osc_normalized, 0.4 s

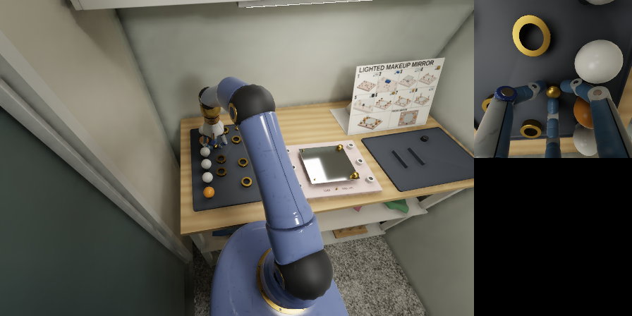R 607 152 19, -1 0 -100, 56 83 0, 26, tips 0 -20 146, 19 11 146, -18 11 147. Base. Camera 13 140 706, 59 -9 -80, -15 -99 0

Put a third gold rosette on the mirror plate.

[0.000, 0.000, 0.000, 0.000, 0.000, 0.000, 0.95, 0.000, 0.035, 0.000, -0.024, -0.019, 0.001, 0.031, -0.018, -0.002, 0.000, 0.000, 0.000]
